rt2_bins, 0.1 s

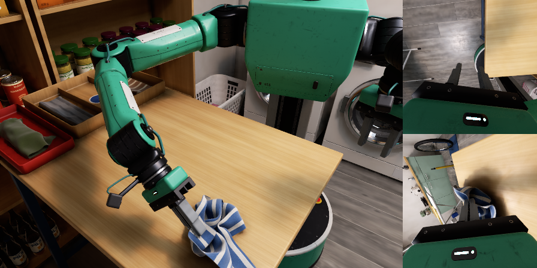R 724 -95 65, 20 73 -66, -17 -64 -75, 2. L 448 211 151, 0 0 -100, -53 -85 0, 40. Base. Camera 1061 46 551, -76 -30 -58, -36 93 -1

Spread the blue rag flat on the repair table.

0 124 116 136 126 129 126 255 127 124 128 128 128 128 161 128 128 128
